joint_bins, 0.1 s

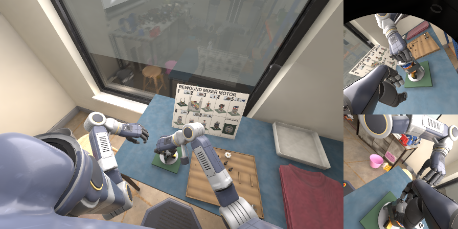R joints -26 25 -19 80 39 -84 -57, 339 146 132, 0 0 -100, -26 97 0, 6, tips 18 32 106, 18 63 108, 7 43 74, -10 40 66, -21 39 59. L joints 48 8 -2 99 52 -114 -89, 350 286 154, 10 -18 -98, -46 87 -21, 19, tips 15 -30 125, 21 -64 125, 4 -65 126, -12 -65 122, -28 -67 109. Torso joints 708. Base. Camera 105 28 764, 60 22 -77, 34 -94 0

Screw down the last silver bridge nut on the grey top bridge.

128 128 128 128 128 127 130 18 128 128 128 128 128 128 128 128 128 128 128 128 128 128 128 128 128 128 128 128 128 128 51 128 128 128 128 128 128 128 128 128 128 128 128 128 128 128 128 128 128 128
